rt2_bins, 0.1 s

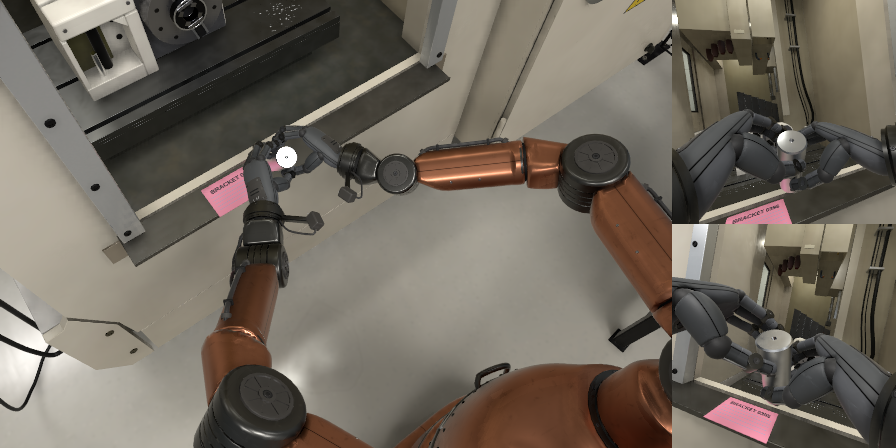R 705 43 427, 44 71 -54, 82 -9 56, 36, tips 12 13 105, 17 62 105, 3 62 105, -10 57 102. L 681 49 459, 41 -77 -49, -83 -9 -55, 31, tips 13 -17 104, 18 -61 105, 3 -61 105, -11 -56 102. Camera 200 309 1264, 36 -28 -89, -59 -81 2

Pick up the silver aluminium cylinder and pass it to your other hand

0 125 123 131 128 128 128 70 128 120 128 128 135 128 128 135 128 128 136 128 128 128 128 128 128 128 204 128 128 128 128 128 128 128 128 128 128 128 128
